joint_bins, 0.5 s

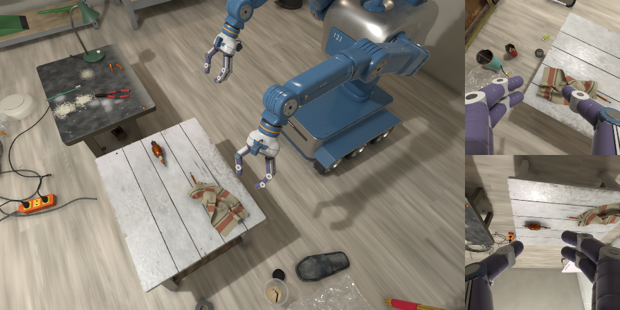R joints 148 -12 80 18 -35 -102, 706 -120 640, 52 9 -85, -17 99 0, 49, tips 0 -34 145, 12 32 146, -12 32 146. L joints 116 2 30 -16 -56 118, 819 300 608, 48 23 -85, 42 -91 -1, 49, tips 0 34 145, 12 -33 147, -12 -33 147. Torso joints 231. Camera 1062 589 1266, -30 -48 -83, -85 52 1

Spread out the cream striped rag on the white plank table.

127 128 127 127 128 128 100 128 128 128 128 128 128 128 128 128 127 128 127 128 128 128 100 128 128 128 128 128 128 128 128 128 93
